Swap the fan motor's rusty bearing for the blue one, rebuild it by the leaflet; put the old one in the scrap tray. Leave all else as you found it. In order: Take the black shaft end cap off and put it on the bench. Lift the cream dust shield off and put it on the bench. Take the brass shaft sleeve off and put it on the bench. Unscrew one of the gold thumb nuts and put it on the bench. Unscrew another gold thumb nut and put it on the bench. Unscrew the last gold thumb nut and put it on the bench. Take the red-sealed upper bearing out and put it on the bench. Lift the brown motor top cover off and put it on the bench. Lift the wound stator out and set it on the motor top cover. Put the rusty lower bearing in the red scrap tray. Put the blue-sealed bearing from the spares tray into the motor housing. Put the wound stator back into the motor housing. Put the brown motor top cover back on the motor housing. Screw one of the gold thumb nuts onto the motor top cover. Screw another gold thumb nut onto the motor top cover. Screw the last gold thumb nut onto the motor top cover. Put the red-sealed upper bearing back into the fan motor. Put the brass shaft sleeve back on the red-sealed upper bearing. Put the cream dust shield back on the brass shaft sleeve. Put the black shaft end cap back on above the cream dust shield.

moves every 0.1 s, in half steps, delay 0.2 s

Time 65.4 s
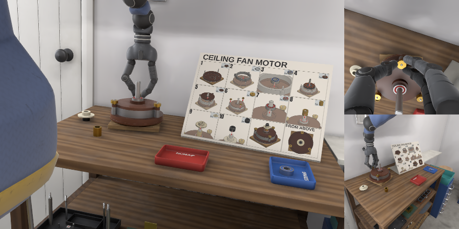C515 R473562549500600500599500517013t500478676i515514678m485514678e500419452

R499498498500586500500t500496500i500503500m500503500
R499498498500610500500t500496500i500510500m500509499
R497498499500612500500t500498501i500508500m500508500
R497498499500612500500t500500501
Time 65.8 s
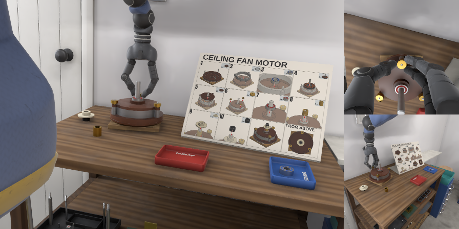C515 R473562549500600500596500473022t500474676i515518678m485518678e507425452

R496498498499610498500
R498498497499608498500
R496498498500606500500
R499498498500604500500e514546508
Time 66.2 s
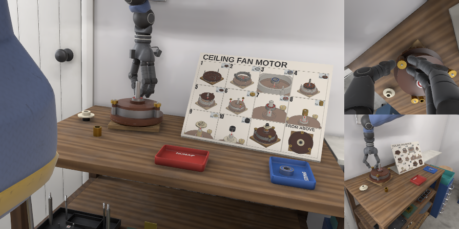C515 R473562549500600500543500410028t500474677i515524678m485524678e514434453

R499498498499604498500
R496498498499602498500
R496500498500600500500
R499498498500602500500e504540507
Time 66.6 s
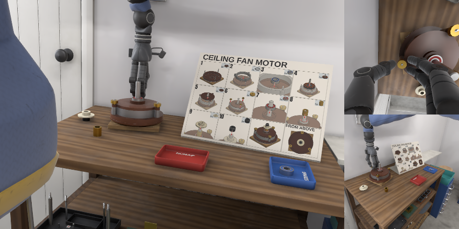C515 R474562549500600500475500403028t500474677i515524678m485524678e518441454

R499498498499602498500
R496496498499602498500
R496498498500600500500
R499498498500598500500e500532504
